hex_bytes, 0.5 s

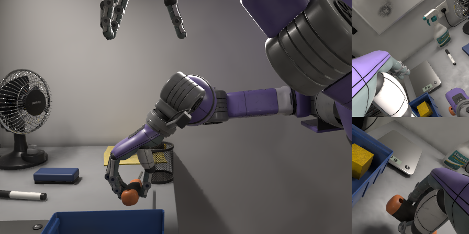R -90 280 592, 0 100 -4, -100 0 -3, 27, tips 16 24 124, 21 66 126, 4 66 125, -12 64 122. L -50 -30 544, 0 100 0, 100 0 5, 96, tips 15 12 123, 21 -106 124, 4 -106 125, -13 -107 122. Camera 354, 0 21 98, 100 0 0

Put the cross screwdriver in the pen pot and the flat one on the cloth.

5B597E4BF7EA97E8F2DF2800800800800800800800800800800800800800800800800800800000800800800800800800800800800800800800
